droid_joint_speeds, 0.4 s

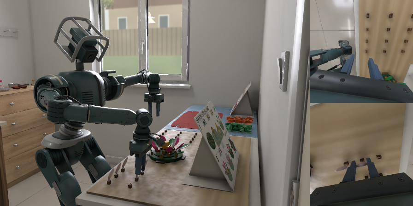R joints 87 37 -95 78 -89 86 -148, 531 -220 59, -7 -1 -100, 16 -99 0, 31. L joints 131 82 -123 136 -81 92 138, 300 310 158, 0 0 -100, 100 -7 0, 41. Torso joints 329. Base. Camera 1065 -1068 496, -48 86 -17, 88 48 0

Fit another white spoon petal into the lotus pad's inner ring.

[0.03, 0.00, 0.02, 0.00, 0.02, 0.04, 0.00, 0.76, 0.00, 0.00, 0.00, 0.00, 0.00, 0.00, 0.00, 0.63, 0.000, 0.000, 0.000, 0.000]
